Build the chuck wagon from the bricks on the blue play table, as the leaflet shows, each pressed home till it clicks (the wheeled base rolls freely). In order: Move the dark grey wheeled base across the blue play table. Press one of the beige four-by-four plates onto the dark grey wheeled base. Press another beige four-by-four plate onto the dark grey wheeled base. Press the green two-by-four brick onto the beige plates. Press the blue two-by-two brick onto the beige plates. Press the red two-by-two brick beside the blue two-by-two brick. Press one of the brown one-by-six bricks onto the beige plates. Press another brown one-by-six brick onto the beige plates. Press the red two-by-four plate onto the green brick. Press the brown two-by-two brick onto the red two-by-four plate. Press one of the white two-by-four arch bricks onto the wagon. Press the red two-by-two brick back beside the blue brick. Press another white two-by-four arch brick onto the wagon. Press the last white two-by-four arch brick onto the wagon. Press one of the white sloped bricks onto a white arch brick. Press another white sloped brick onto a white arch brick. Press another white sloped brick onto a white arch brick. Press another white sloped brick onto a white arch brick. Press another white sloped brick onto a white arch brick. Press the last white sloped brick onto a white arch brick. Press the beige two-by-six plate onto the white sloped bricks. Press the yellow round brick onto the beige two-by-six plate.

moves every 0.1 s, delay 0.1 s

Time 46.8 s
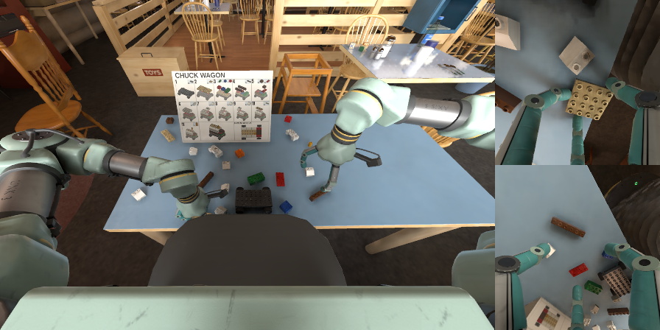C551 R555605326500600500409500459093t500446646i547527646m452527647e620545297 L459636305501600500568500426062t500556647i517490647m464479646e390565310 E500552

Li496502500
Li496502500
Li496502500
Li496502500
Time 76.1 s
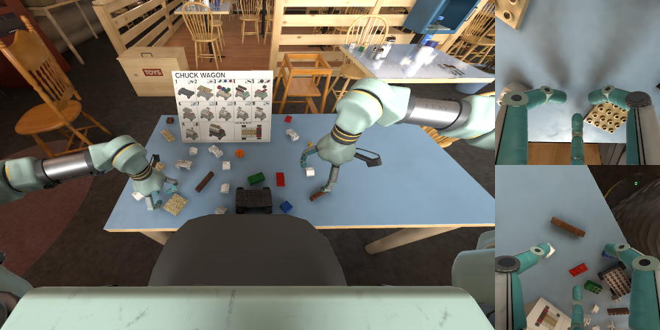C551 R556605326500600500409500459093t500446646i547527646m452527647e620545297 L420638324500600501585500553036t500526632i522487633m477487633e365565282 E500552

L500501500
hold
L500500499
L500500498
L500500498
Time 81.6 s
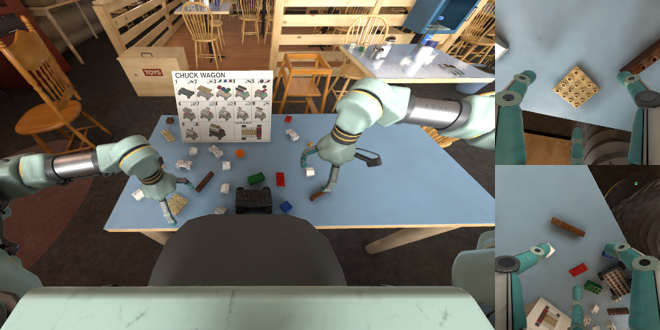C551 R556605326500600500409500459093t500446646i547527646m452527647e620545297 L434631316501600501569499572130t500571647i564463647m436463647e369566288 E500552

L500504499t500496500i491505500m510505500
Lt500496500i490506500m511506500
Lt500495500i489506500m511506500
Lt500493500i490506500m510506500
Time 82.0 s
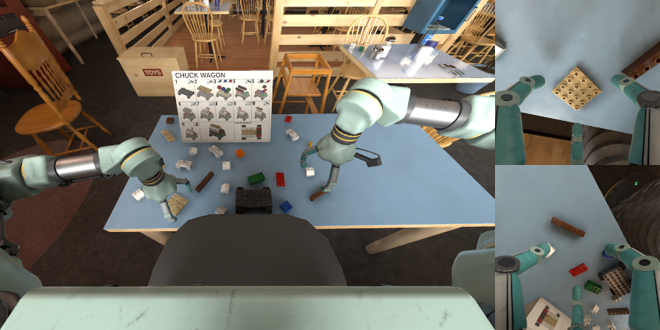C551 R556605326500600500409500459093t500446646i547527646m452527647e620545297 L434632316501600501569499572107t500564647i553469647m448470647e369567288 E500552

Lt500492500i490506500m510506500
Lt500492500i490506500m510506500
Lt500492500i491505500m504503500
Lt500492500i496502500m504503500
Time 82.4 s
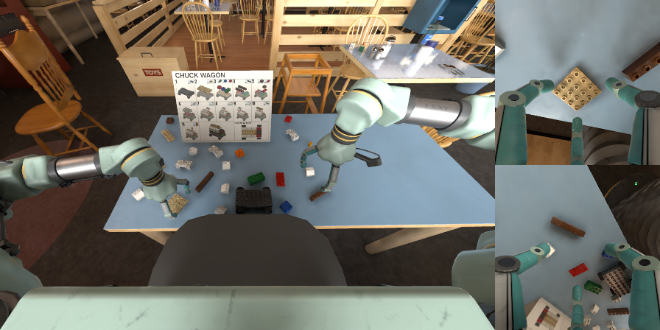C551 R556605326500600500409500459093t500446646i547527646m452527647e620545297 L434632316501600501569499572082t500555647i541477647m461477647e369567288 E500552

Lt500491500i497502500m503502500
Lt500499500i497502500
Lt500498500i493504499m506503499
Lt500495500i499500500m501501500
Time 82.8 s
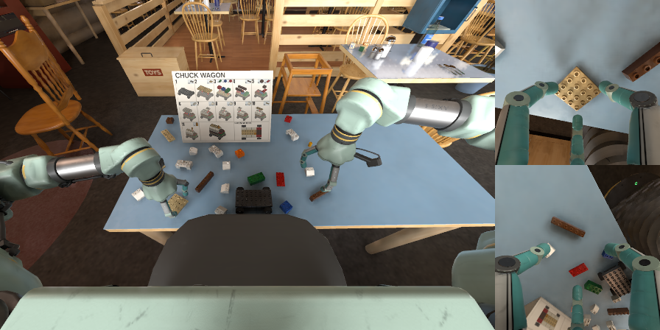C551 R556605326500600500409500459093t500446646i547527646m452527647e620545297 L434632316501600501569499572069t500546647i535480647m465480647e369567288 E500552

Lt500495500
Lt500495500
L500500499m499499500
L500501498
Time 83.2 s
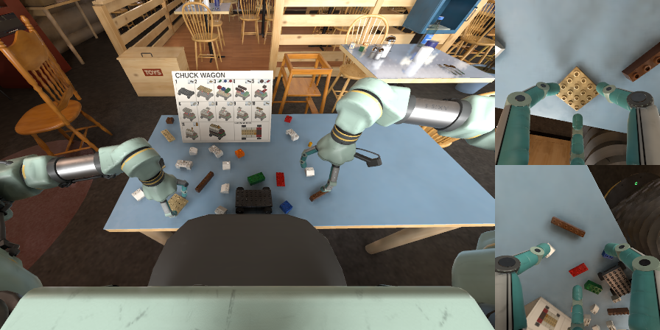C551 R556605326500600500409500459093t500446646i547527646m452527647e620545297 L434632316501600501569499572063t500541647i534480647m466481647e369567288 E500552

L500502498
L500503498
L500503498
L500503499
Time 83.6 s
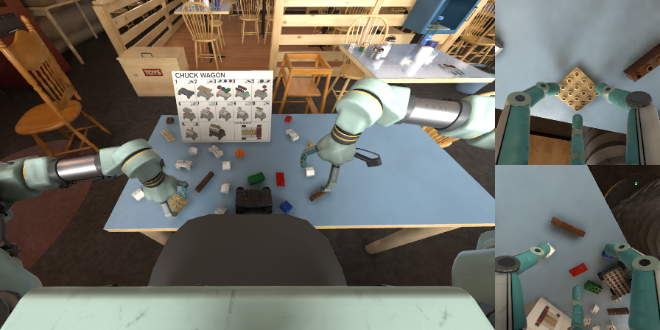C551 R556605326500600500409500459093t500446646i547527646m452527647e620545297 L434633315501600501569499572063t500540647i534480647m466480647e369567288 E500552

L500502499500501501500
hold
hold
L500499499500500500500
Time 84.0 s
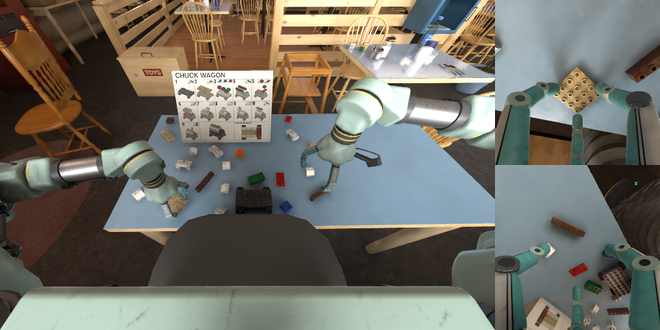C551 R556605326500600500409500459093t500446646i547527646m452527647e620545297 L434634315500600500570500572063t500540647i534480647m466480647e370568288 E500552

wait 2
Lt500497500i498502500m502501500
Lt500489500i491505500m509505500
Lt500496499i496503499m504502499
Lt500498500i499501500m501501500
Lt500496500i496503500m504502500
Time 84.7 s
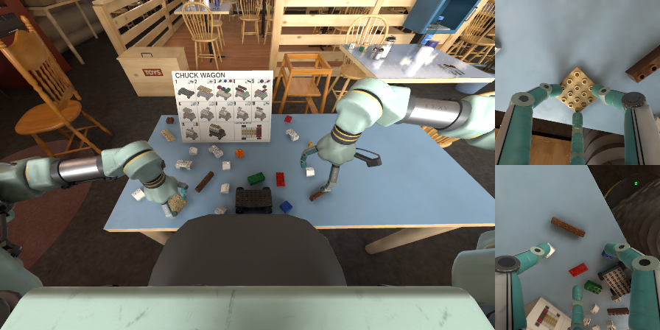C551 R556605326500600500409500459093t500446646i547527646m452527647e620545297 L434634315500600500570500572052t500533647i529483647m470483647e369568288 E500552

Li496502500
Li499500500
Li497501499m502501499
Lt500495498i493504498m506504498
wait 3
Lt500497499i495503498m504503499
L500501499t500503499i500500499m500500499
Lt500507500i503498500m496498500
Lt500508500i504497500
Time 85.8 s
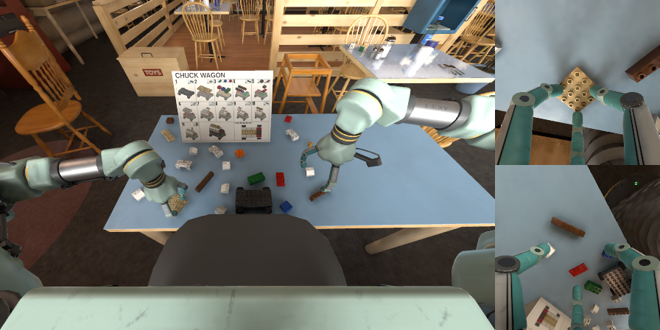C551 R555605326500600500409500459093t500446646i547527646m452527647e620545297 L434634315500600500570500572049t500531646i529483647m471483646e369568288 E500552

Li505497501m495497501
Li503499500
Li501500500
Lm500500499
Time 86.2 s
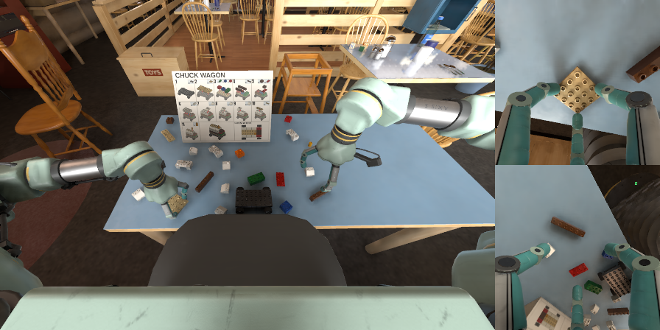C551 R555605326500600500409500459093t500446646i547527646m452527647e620545297 L434635315500600500570500572062t500539646i534481647m466481647e370568288 E500552

Lm501500500
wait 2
L499499500t500494500i495503500m504503500
Lt500490500
Lt500496500m504503500
L500500499t500500499i497501499m503502499
Lt500498499i494503498m506503498
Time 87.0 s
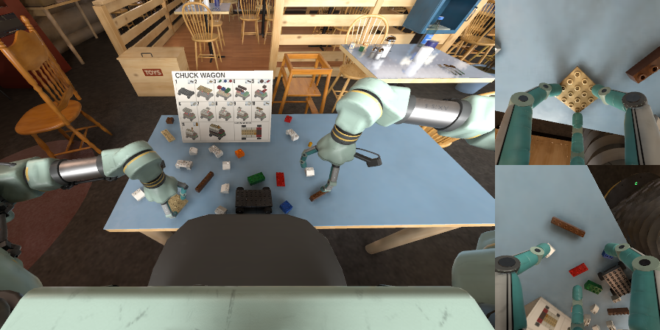C551 R556605326500600500409500459093t500446646i547527646m452527647e620545297 L434634315500600500570500572054t500534647i530482647m469482647e369568288 E500552

Li495503498
Lt500496500i495503499m506503499
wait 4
L500500499
hold
hold
L501499500
hold
hold
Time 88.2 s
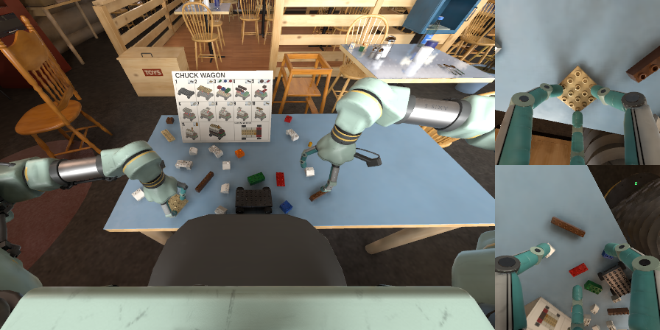C551 R555605326500600500409500459093t500446646i547527646m452527647e620545297 L434634315500600500569500572049t500532646i529483646m472484646e369568288 E500552

L500498500
hold
hold
L500497499
L500496499
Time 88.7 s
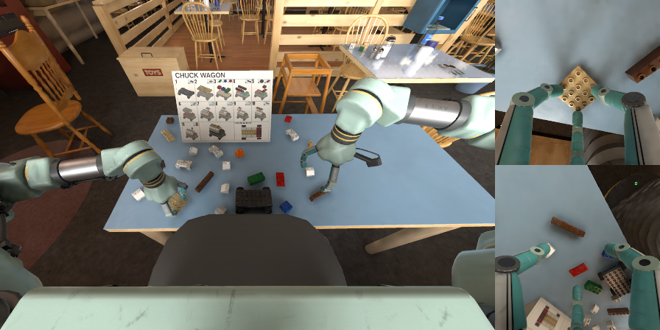C551 R556605326500600500409500459093t500446646i547527646m452527647e620545297 L434634315500600500570500572049t500532646i529483646m472484646e369568288 E500552

L500495498
L500495499
L500496499
L500497499
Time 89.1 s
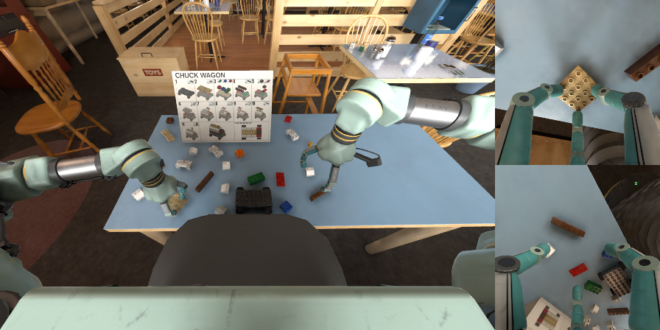C551 R556605326500600500409500459093t500446646i547527646m452527647e620545297 L434633315500600500570500572049t500533646i529483646m472484646e369567288 E500552

hold
hold
L501493499500499500500
L503486499500497500500
L508478500500495500500
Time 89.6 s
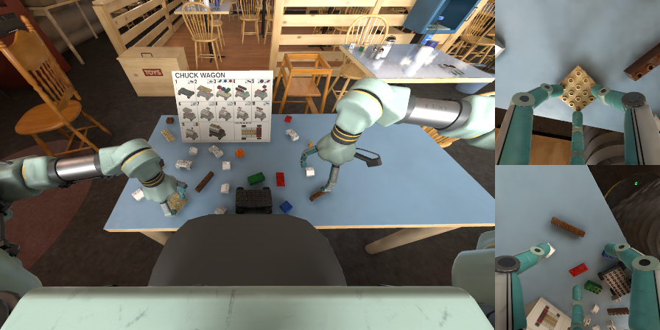C551 R556605326500600500409500459093t500446646i547527646m452527647e620545297 L434633315500600500569500572049t500533646i529483646m472484646e369567288 E500552

L513473500500494500500
L524474501500492500500
L533480501500491500500
L542487501500490500500
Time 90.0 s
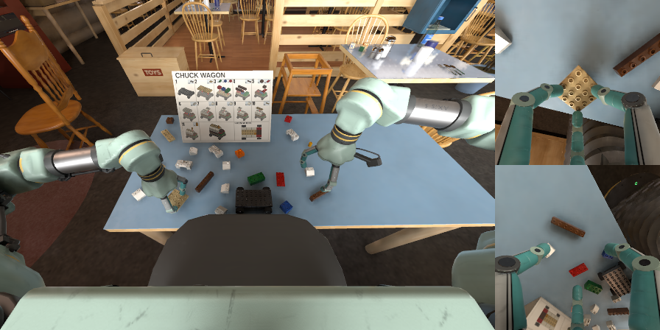C551 R556605326500600500409500459093t500446646i547527646m452527647e620545297 L437626315500600500565500576049t500533646i529483646m472484646e371564291 E500552

L546493501500490500500
L547497500500490500500
L548498501500490500500
L547499501500490500500
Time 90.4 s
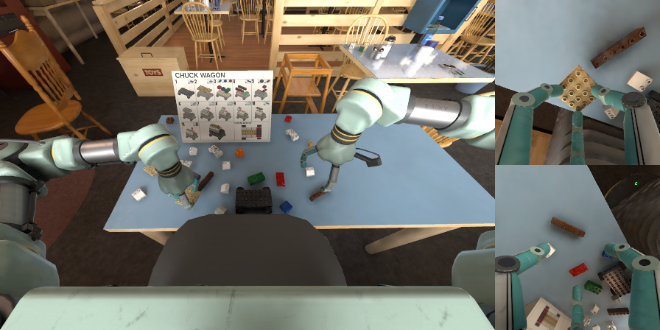C551 R556605326500600500409500459093t500446646i547527646m452527647e620545297 L450623316500600500556500583049t500533646i529483646m472484646e382566303 E500552

L546499501500490500500
L546499501500490500500
L547499501500490499500
L547500501500490499500
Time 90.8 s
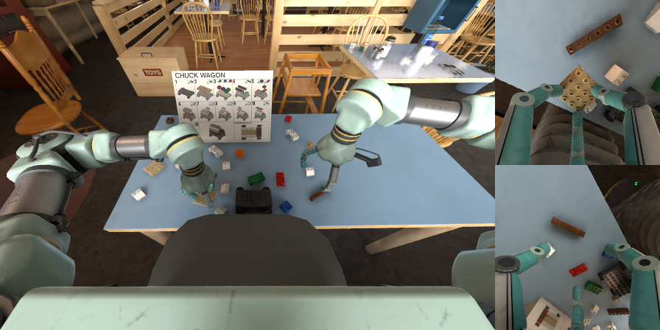C551 R555605326500600500409500459093t500446646i547527646m452527647e620545297 L465623316500600500547500588049t500533646i529483646m472484646e396569313 E500552

L547500502500490499500
L547500502500490500500
L547500501500490500500
L544500500501491500500
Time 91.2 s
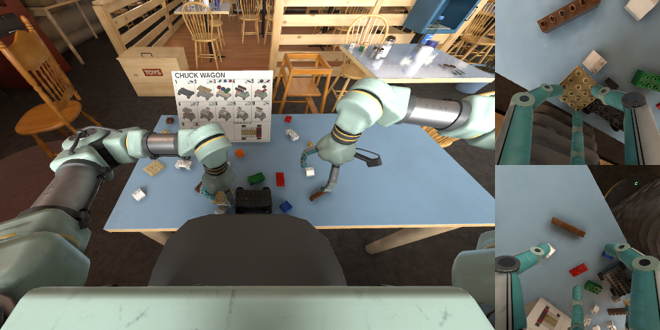C551 R555605326500600500409500459093t500446646i547527646m452527647e620545297 L480623317500600500537500593049t500533646i529483646m472484646e410572319 E500552

L540499500501492500500
L533499499501493500500
L526499499500495499500
L516499499500496499500
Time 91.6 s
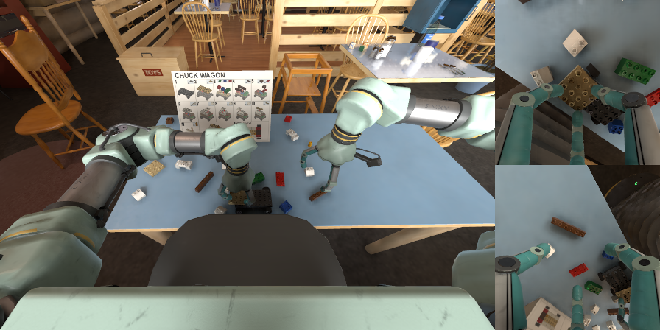C551 R555605326500600500409500459093t500446646i547527646m452527647e620545297 L493623317500600500528500596049t500533646i529483646m472484646e424573323 E500552

hold
hold
hold
hold
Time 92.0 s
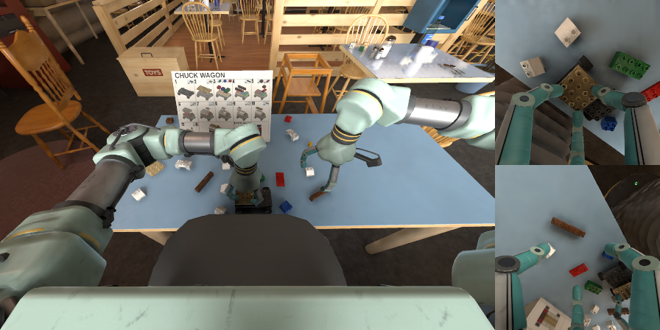C551 R555605326500600500409500459093t500446646i547527646m452527647e619545297 L497623317500600500525500597049t500533646i529483646m472484646e428574324 E500552

hold
L500501499
L499503499
L499504499
L499503500
L499502500
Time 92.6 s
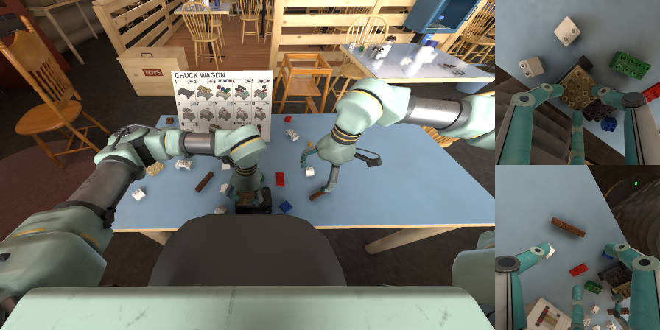C551 R555605326500600500409500459093t500446646i547527646m452527647e620545297 L497624317500600500525500597049t500533646i529483646m472484646e428575324 E500552

L499501499
L499501499
hold
hold
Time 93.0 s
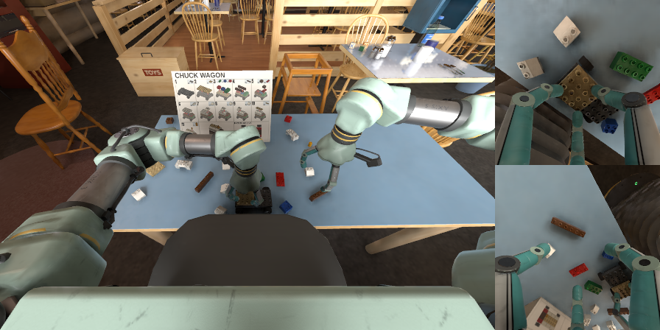C551 R555605326500600500409500459093t500446646i547527646m452527647e620545297 L497625318500600500525500597049t500533646i529483646m472484646e428575324 E500552

L500501499
hold
hold
L499499499
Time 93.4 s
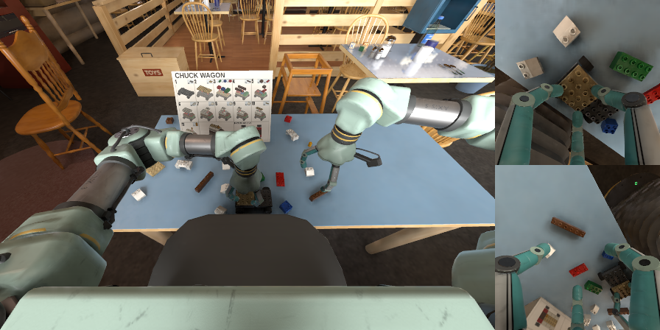C551 R555605326500600500409500459093t500446646i547527646m452527647e620545297 L497625318500600500525500597049t500533646i529483646m472484646e428575324 E500552

hold
hold
hold
hold
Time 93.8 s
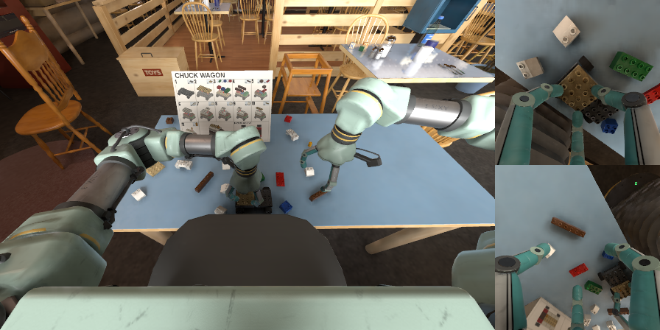C551 R555605326500600500409500459093t500446646i547527646m452527647e620545297 L497625318500600500525500597049t500533646i529483646m472484646e428575324 E500552

hold
hold
L499498498
L498498498
L497498498
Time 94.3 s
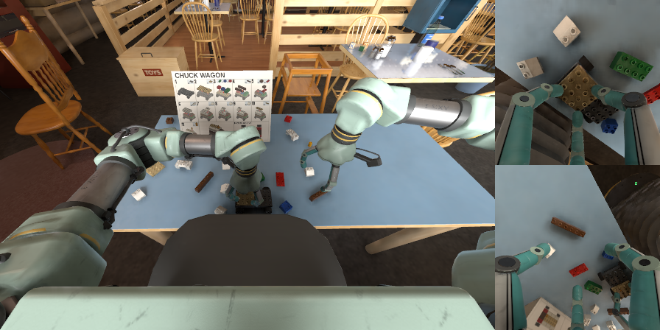C551 R555605326500600500409500459093t500446646i547527646m452527647e620545297 L497625317500600500525500597049t500533646i529483646m472484646e428575324 E500552

hold
hold
hold
hold
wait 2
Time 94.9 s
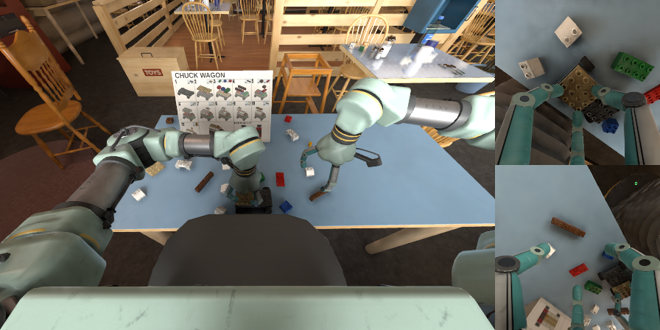C551 R555605326500600500409500459093t500446646i547527646m452527647e620545297 L497625317500600500525500597049t500533646i528483646m472484646e427575324 E500552

hold
L499500498
hold
L499501499
L499501499
